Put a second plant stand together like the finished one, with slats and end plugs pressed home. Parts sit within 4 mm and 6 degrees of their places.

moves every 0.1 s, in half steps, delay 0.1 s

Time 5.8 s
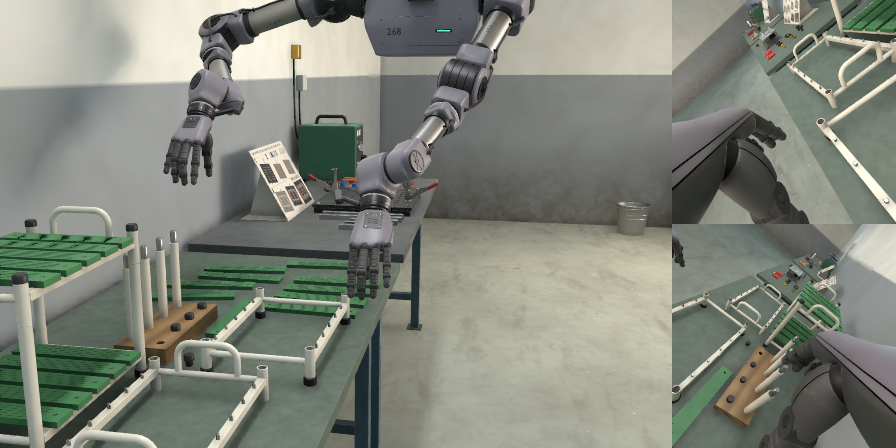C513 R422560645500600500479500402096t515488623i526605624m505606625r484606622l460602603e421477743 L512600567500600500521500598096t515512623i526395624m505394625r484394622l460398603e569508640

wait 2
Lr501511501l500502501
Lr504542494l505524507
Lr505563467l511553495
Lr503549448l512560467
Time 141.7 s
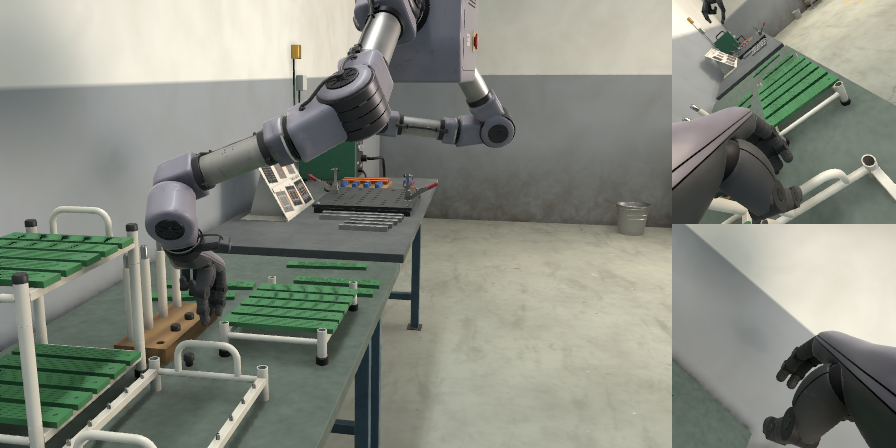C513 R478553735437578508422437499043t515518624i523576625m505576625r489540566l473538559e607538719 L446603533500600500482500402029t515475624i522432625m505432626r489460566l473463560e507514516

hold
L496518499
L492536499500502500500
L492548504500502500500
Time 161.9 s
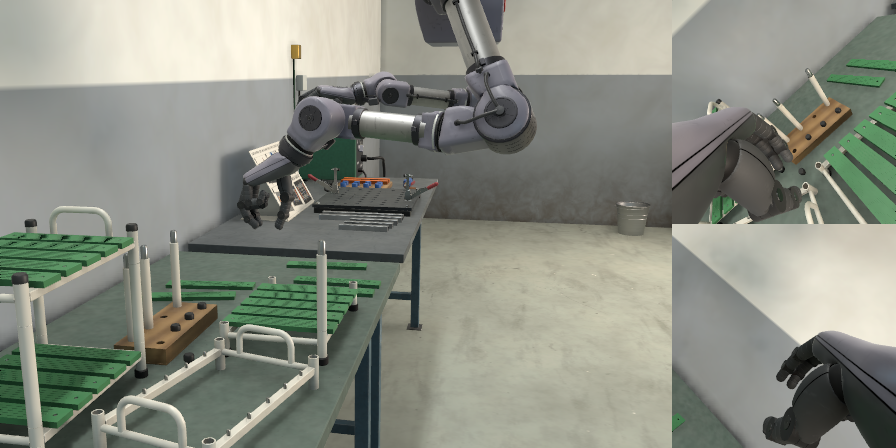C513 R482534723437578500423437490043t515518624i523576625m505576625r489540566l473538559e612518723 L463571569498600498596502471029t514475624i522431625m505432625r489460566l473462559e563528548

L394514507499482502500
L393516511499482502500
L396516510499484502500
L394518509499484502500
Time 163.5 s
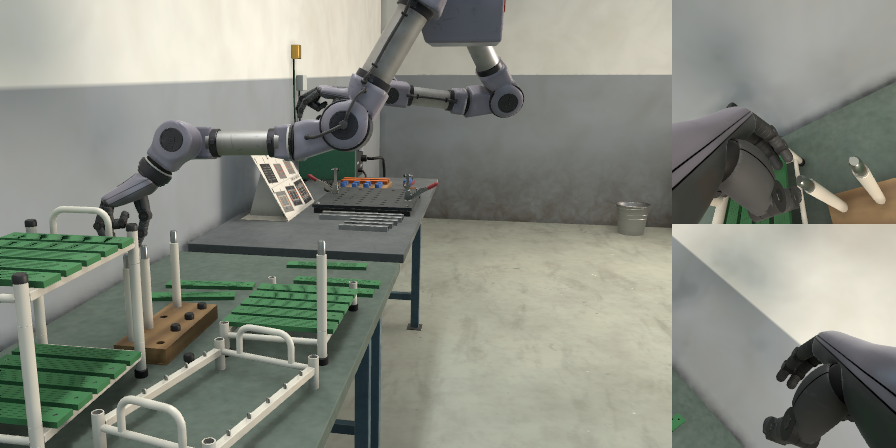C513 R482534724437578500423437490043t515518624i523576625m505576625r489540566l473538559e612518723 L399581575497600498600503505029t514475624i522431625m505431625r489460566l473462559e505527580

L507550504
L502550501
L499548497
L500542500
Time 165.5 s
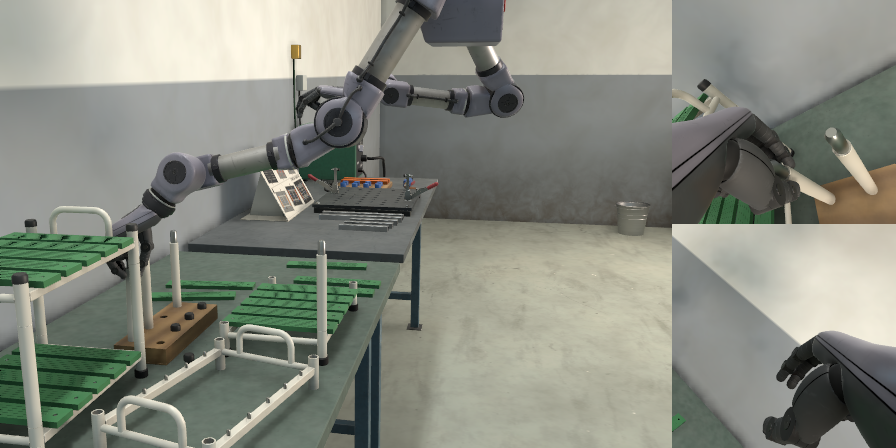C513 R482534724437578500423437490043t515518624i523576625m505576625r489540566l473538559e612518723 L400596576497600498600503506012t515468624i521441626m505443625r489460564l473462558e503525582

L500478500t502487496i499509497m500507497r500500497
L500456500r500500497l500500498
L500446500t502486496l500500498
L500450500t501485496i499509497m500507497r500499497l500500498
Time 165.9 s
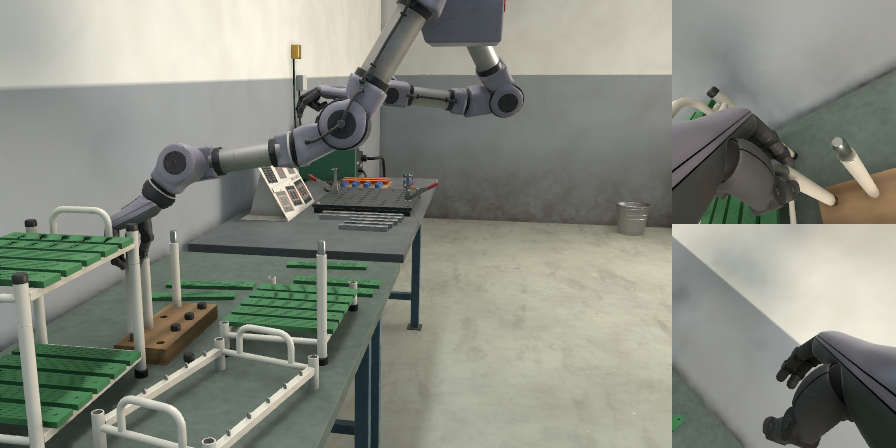C513 R482534724437578500423437490043t515518624i523576625m505576625r489540566l473538559e612518723 L400589576497600498600503506011t515469624i521441625m505443625r489460560l473462555e505527581

L500470500t502483495i499510497m500508497l500499498
L500488500t502481494i499511496m500508496r500499497l500499498
Ll500499498
Lr500499498
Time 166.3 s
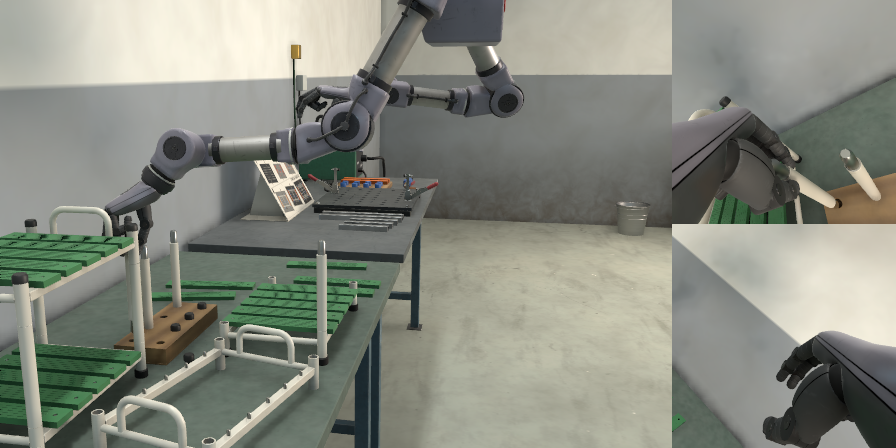C513 R482534724437578500423437490043t515518624i523576625m505576625r489540566l473538559e612518723 L400585576497600498600503506011t515468624i521442626m505444625r488458557l473461552e506527581

L498500499l500499499
hold
L513498500500504500500
L538494500500512500500
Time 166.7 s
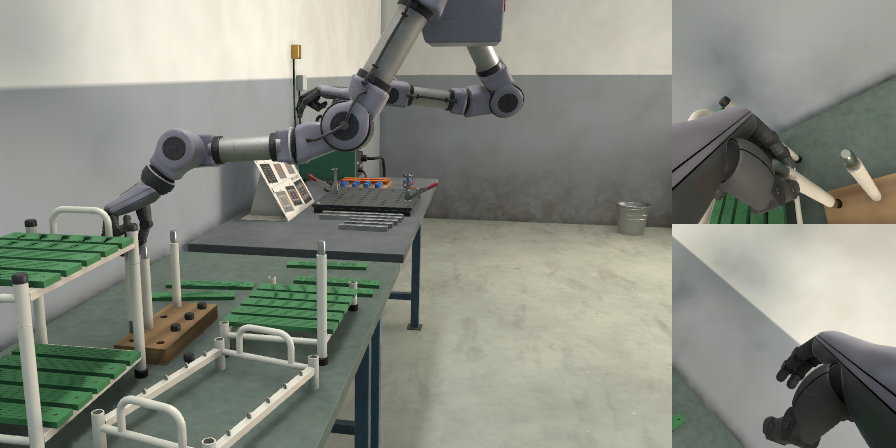C513 R482533724437578500423437490043t515518624i523576625m505576625r489540566l473538559e612518723 L401585576497600498600503505011t515468624i521442626m505444625r488458556l472461551e507528580

L567492501501522498500
L586488501501530498500
L596486502503534499500
L603486500503534499500
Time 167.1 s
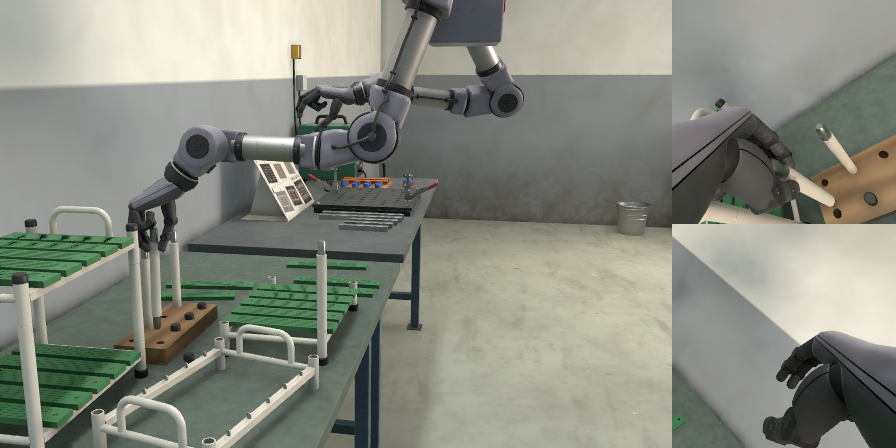C513 R482534724437578500423437490043t515518624i523576625m505576625r489540566l473538559e612518723 L417582576497600499599503485011t515468624i521442625m505444625r488458556l472461551e524533573

L601486501501534498500
L601486501501534498500
L590488502503530499500
L575490502503526499500
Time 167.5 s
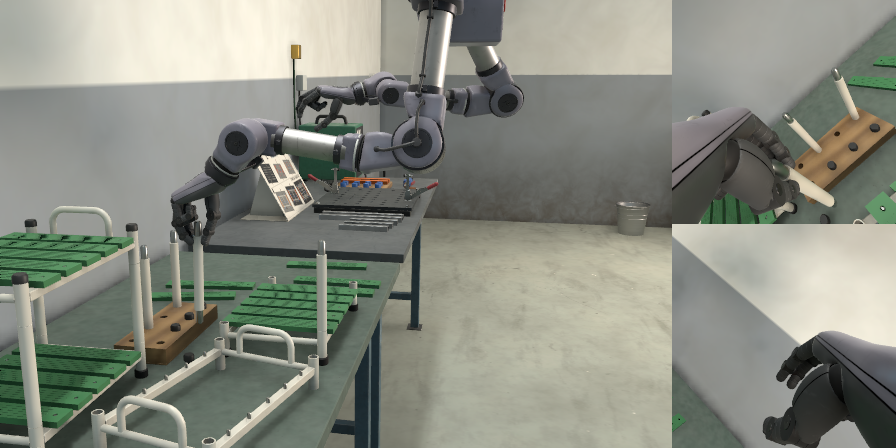C513 R482534724437578500423437490043t515518624i523576625m505576625r489540566l473538559e612518723 L438580577497600500593503463011t515468624i521442625m505444625r488458556l472461551e542534562

L550494502503518499500
L523496499
L504500499501502498500
hold
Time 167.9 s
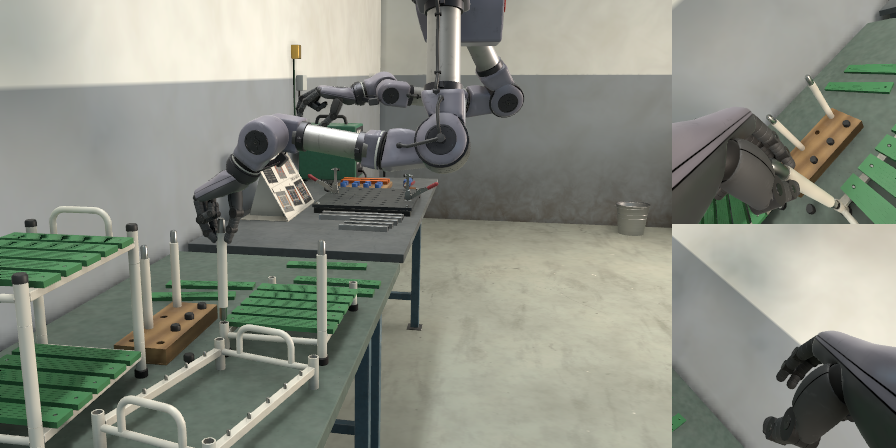C513 R482534724437578500423437490043t515518624i523576625m505576625r489540566l473538559e612518723 L445579577498600500590502456011t515468624i521442625m505444625r488458556l472461551e547533557

hold
L500498500
L500500500
L498506499503500499500
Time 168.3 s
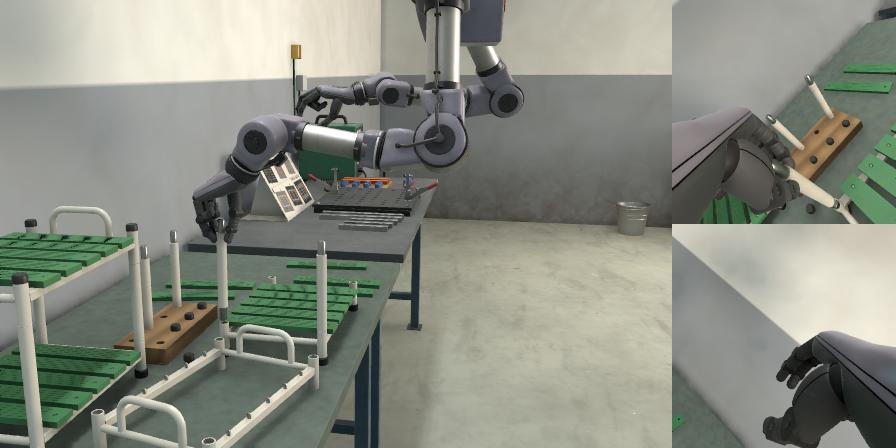C513 R482534724437578500423437490043t515518624i523576625m505576625r489540566l473538559e612518723 L445579577498600500590502456011t515468624i521442625m505444625r488458556l472461551e547533557

L498512499503500497500
L498516499
L500516500
L502510501
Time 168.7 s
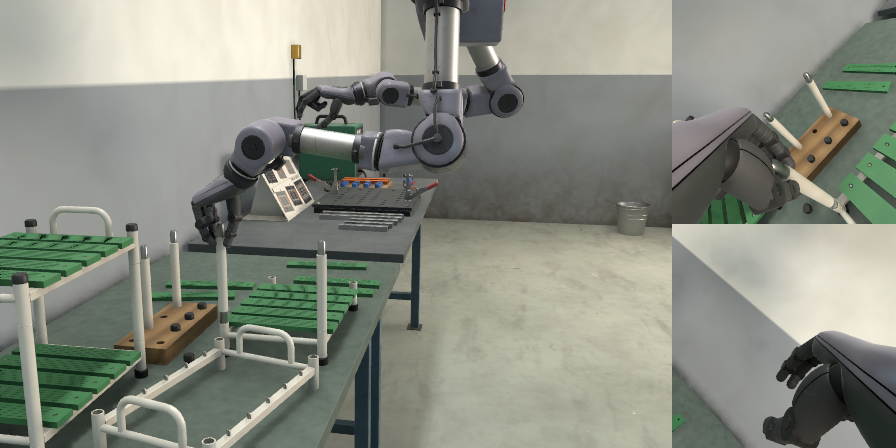C513 R482534724437578500423437490043t515518624i523576625m505576625r489540566l473538559e612518723 L444582577499600502590501456011t515468624i521442625m505444625r488458556l472461551e546533558

hold
hold
hold
L500510500
L500520500t502485495i499508497m500506497
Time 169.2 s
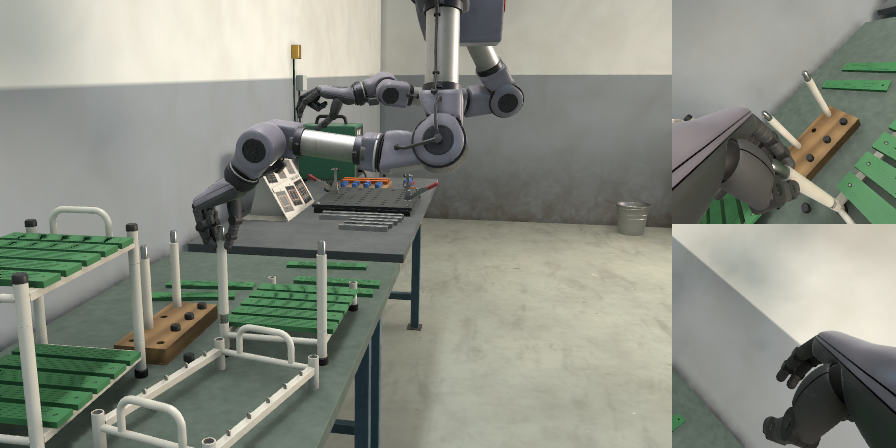C513 R482534724437578500423437490043t515518624i523576625m505576625r489540566l473538559e612518723 L445583577499600502590502456011t515468624i521442625m505444625r488458556l472461551e546533558

L500524500t501495499i500503499m500502499
L500520500t500501500i500499500m500499500
L500512500
Lt500501500m500499500
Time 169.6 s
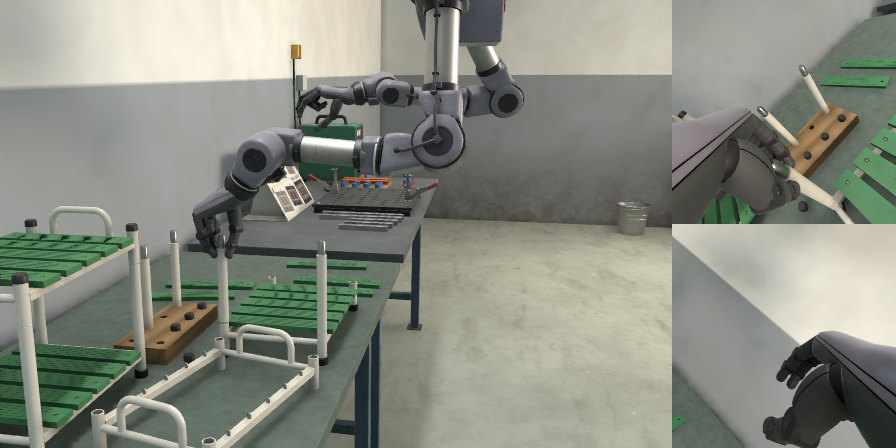C513 R482534724437578500423437490043t515518624i523576625m505576625r489540566l473538559e612518723 L445587577499600502590502456014t515470625i522440626m505442625r488458556l472461551e546534559

L501502498i500499500
L501498498t500503500i500497500m500497500
L500476500t500506500i501492500m500491500r500501503l500501502
L500450500t500501500i500498500m500496500r500501505l500501504
L500430500t500501500i500497500m500496500r500502506l500501505
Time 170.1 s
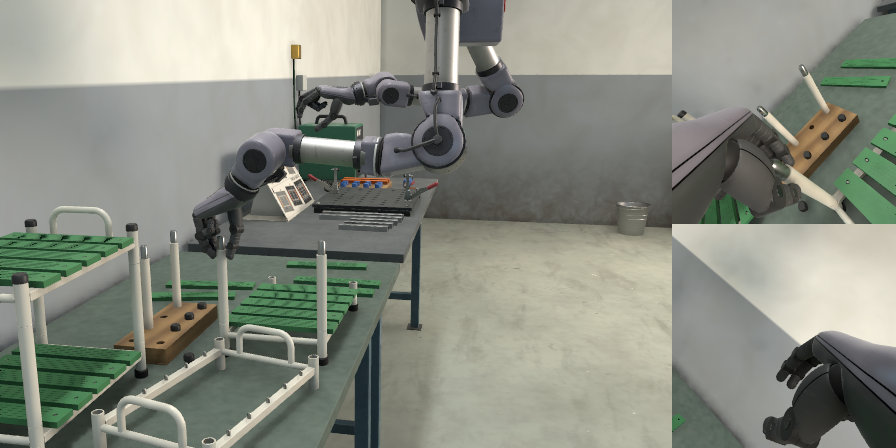C513 R482534724437578500423437490043t515518624i523576625m505576625r489540566l473538559e612518723 L444584577499600502590502456024t515475625i522435626m505436625r488458558l473461553e546533558

L496424501500502500500t500503500i500496500m500496500r500501505l500501505
L473436510500506500500t500503500m500495500r500501504l500501504
L447460520500510500500t500501500r500500503
L425492530499512502500t500499500r500500502
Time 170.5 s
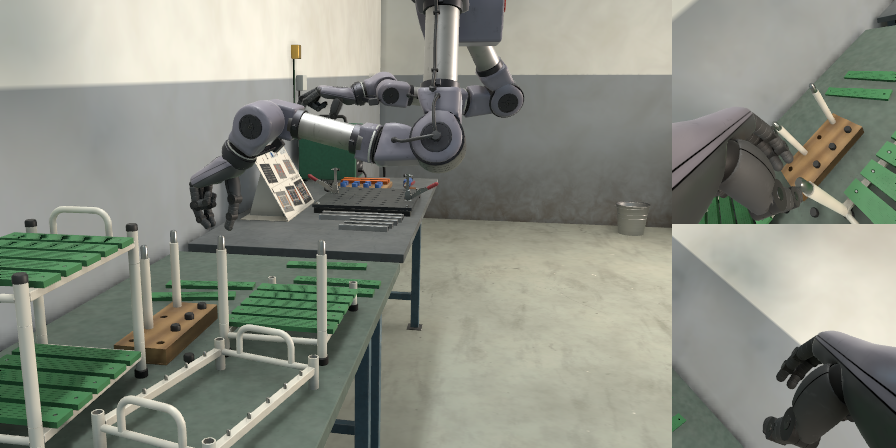C513 R482534723437578500423437490043t515518624i523576625m505576625r489540566l473538559e612518723 L441570578499600502588502453030t515476625i522431626m505432625r489460564l473462559e540533557

L412518532497514501500
L408532535497516501500r500500501
L406532536499516502500
L408534535499516502500
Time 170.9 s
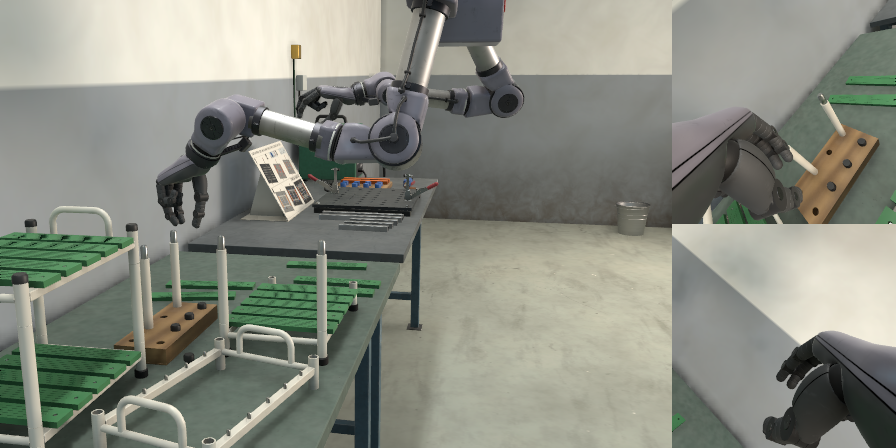C513 R482534724437578500423437490043t515518624i523576625m505576625r489540566l473538559e612518723 L423574585499600501583502444030t515475625i522431626m505431625r489460566l473463559e520532569

L408534535499516504500
L421528529499514504500
L440522522499510504500
L467512512499506502500
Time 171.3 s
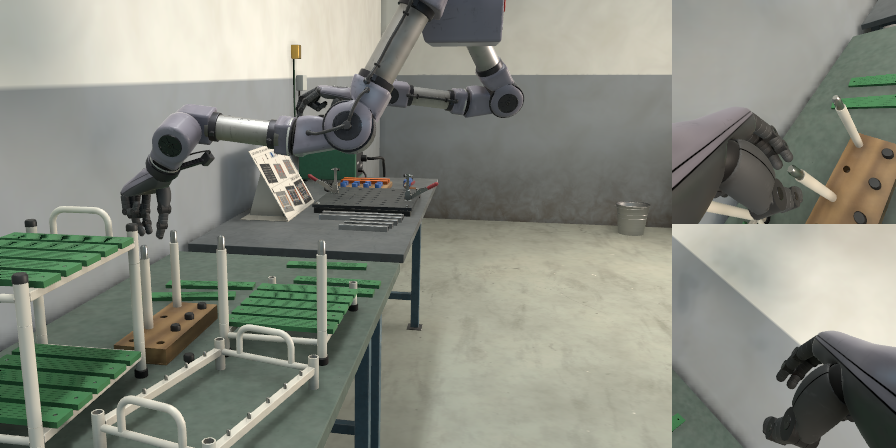C513 R482533724437578500423437490043t515518624i523576625m505576625r489540566l473538559e612518723 L405580592498600501576502435030t515475625i522431626m505431625r489460566l473463559e502524577

hold
hold
hold
L504518499499500502500
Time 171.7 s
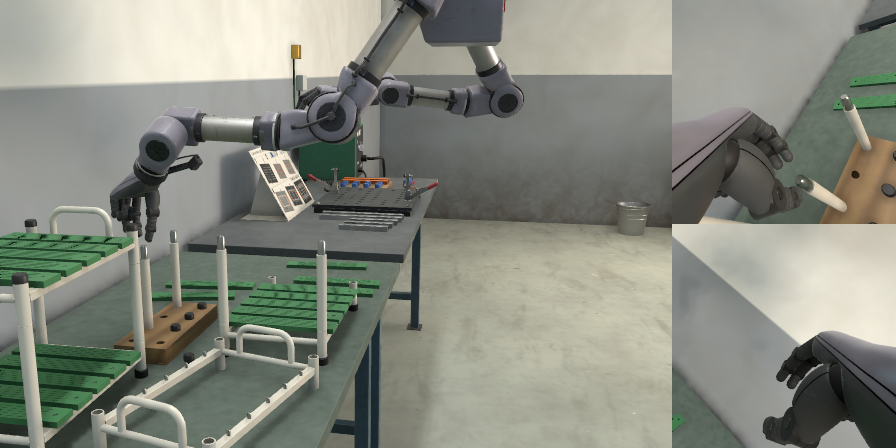C513 R482534724437578500423437490043t515518624i523576625m505576625r489540566l473538559e612518723 L402581593497600501575503434030t515475625i522431626m505431625r489460566l473463559e500523578

L507538498
L509550499
L503548499
L500546500
